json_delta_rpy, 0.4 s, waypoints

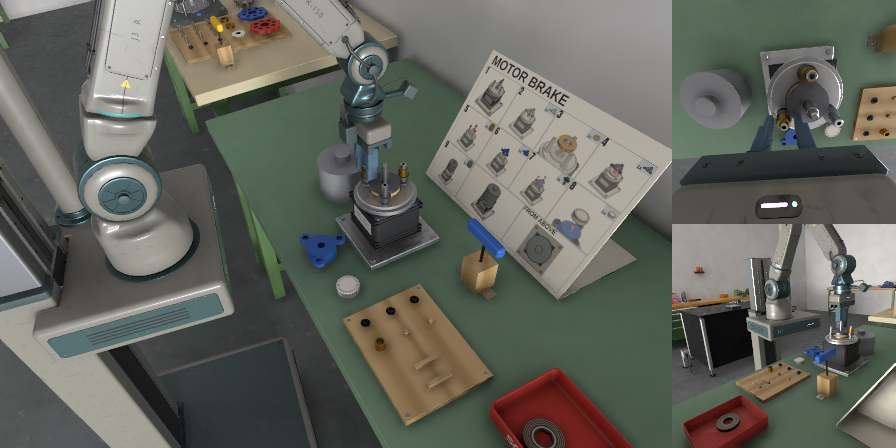R 473 40 154, -1 0 -100, 16 -99 0, 28. Base. Camera 247 -672 737, 15 70 -70, 95 -29 -8

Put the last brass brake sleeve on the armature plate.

{"arm": {"position": {"x": -0.1, "y": -0.3, "z": 15.9}}}
